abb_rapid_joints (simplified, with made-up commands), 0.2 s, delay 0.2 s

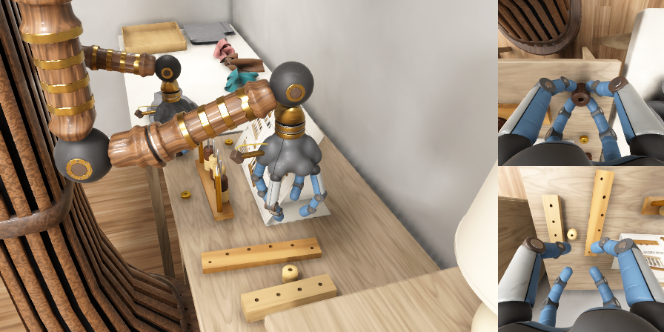R joints 4 -7 6 120 1 -112 -54, 457 -309 213, 0 0 -100, 71 70 0, 58, tips 0 -39 178, 39 0 179, 0 39 178, -40 0 178. L joints -31 -35 21 111 12 -78 -33, 287 300 30, 0 0 -100, -71 70 0, 33, tips 0 26 179, 26 1 180, 0 -26 179, -26 0 180. Torso joints 626. Base. Camera 176 -1028 836, 22 80 -56, 96 -27 -2
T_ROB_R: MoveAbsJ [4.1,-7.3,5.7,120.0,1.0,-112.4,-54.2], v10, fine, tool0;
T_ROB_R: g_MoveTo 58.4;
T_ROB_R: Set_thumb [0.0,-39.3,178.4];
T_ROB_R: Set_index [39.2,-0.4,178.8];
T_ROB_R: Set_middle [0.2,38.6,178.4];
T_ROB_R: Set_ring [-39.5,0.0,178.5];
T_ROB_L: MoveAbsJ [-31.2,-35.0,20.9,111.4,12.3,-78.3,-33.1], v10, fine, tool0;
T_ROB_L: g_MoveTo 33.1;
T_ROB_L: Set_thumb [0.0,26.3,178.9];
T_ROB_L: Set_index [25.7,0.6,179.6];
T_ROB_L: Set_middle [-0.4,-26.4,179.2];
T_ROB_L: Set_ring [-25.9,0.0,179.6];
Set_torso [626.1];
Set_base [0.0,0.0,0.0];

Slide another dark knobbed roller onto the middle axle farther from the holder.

T_ROB_R: MoveAbsJ [4.1,-7.4,5.7,120.0,1.0,-112.4,-54.2], v10, fine, tool0;
T_ROB_R: g_MoveTo 58.8;
T_ROB_R: Set_thumb [0.0,-39.4,178.4];
T_ROB_R: Set_index [39.3,-0.4,178.8];
T_ROB_R: Set_middle [0.2,39.3,178.4];
T_ROB_R: Set_ring [-40.0,0.0,178.6];
T_ROB_L: MoveAbsJ [-31.1,-35.4,21.0,113.0,12.4,-79.5,-33.0], v60, fine, tool0;
T_ROB_L: g_MoveTo 16.9;
T_ROB_L: Set_thumb [0.0,14.3,172.9];
T_ROB_L: Set_index [7.7,-0.4,169.6];
T_ROB_L: Set_middle [-0.4,-8.4,170.2];
T_ROB_L: Set_ring [-7.9,0.0,169.6];
Set_base [-0.1,0.0,0.0];
